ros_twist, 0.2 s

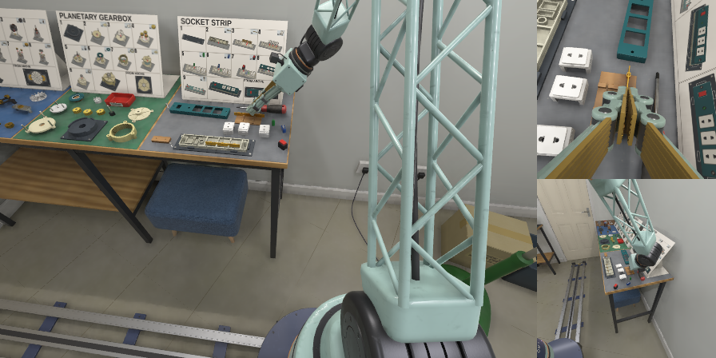R 833 -15 40, 29 59 -75, 90 -44 0, 1. Base. Camera 53 186 590, 61 -20 -77, -32 -95 0

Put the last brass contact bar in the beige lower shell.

twist: {linear: {x: -0.003, y: 0.005, z: 0.039}, angular: {x: 0.00, y: 0.00, z: 0.00}}
gripper: {position: 0.000}
cmd_vel: {linear: {x: 0.000, y: 0.000}, angular: {z: 0.00}}
